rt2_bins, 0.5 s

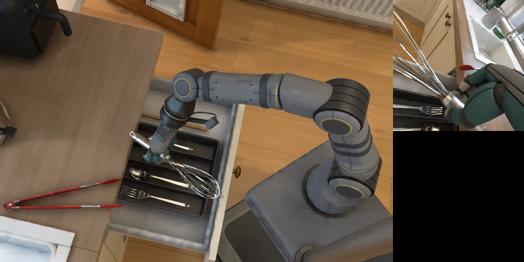R 344 341 231, -5 -2 -100, -25 97 -1, 15, tips 11 26 104, 17 52 105, 3 55 105. Camera 32 542 1249, 29 -27 -92, -54 -84 8

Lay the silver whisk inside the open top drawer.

0 81 141 117 124 143 180 255 129 129 128 128 128 127 128 127 128
